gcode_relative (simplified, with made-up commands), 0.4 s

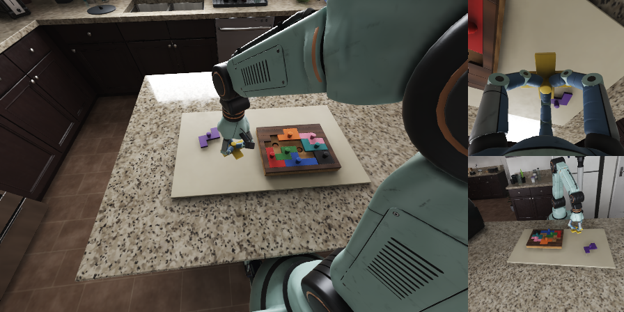R 371 167 100, 0 1 -100, 13 99 1, 12, tips 0 -14 131, 12 7 132, -12 6 131. Base. Camera 44 202 554, 54 -6 -84, -11 -99 0

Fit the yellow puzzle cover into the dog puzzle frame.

G91 G1 X21.9 Y-95.3 Z-1.3 A0.1 B0.2 C-13.6 S0.0
